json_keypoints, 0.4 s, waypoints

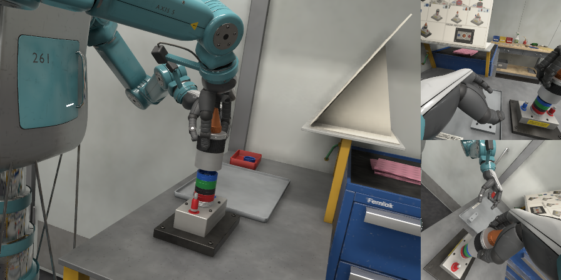R 517 -57 189, 2 0 -100, 8 100 0, 44, tips 15 16 124, 24 74 125, 6 74 125. L 475 106 152, 26 -68 -69, -93 -36 0, 33, tips 15 -14 125, 15 -79 126, 6 -43 74. Base. Camera 662 -709 347, -21 95 -23, 96 25 14
{"right": {"points": [515.0, -57.0, 308.6, 514.5, -88.5, 188.5, 519.7, -25.2, 188.7], "thumb": [15.4, 15.8, 124.2], "index": [23.8, 74.4, 125.2], "middle": [6.2, 74.2, 125.3]}, "left": {"points": [443.8, 187.6, 234.4, 450.2, 97.0, 151.8, 499.2, 115.8, 151.5], "thumb": [14.7, -13.7, 124.5], "index": [14.6, -79.1, 125.6], "middle": [6.4, -43.3, 73.9]}, "base": [0.0, 0.0, 0.000]}

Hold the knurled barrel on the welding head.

{"right": {"points": [516.5, -57.6, 299.0, 516.6, -81.8, 178.9, 520.6, -33.2, 179.1], "thumb": [17.6, 52.8, 113.3], "index": [20.8, 53.6, 119.4], "middle": [5.6, 54.9, 118.4]}, "left": {"points": [443.7, 187.5, 234.5, 450.1, 96.9, 151.9, 499.1, 115.7, 151.6], "thumb": [14.9, -13.5, 124.5], "index": [14.6, -79.0, 125.6], "middle": [6.2, -43.4, 73.6]}, "base": [0.1, 0.1, 0.000]}
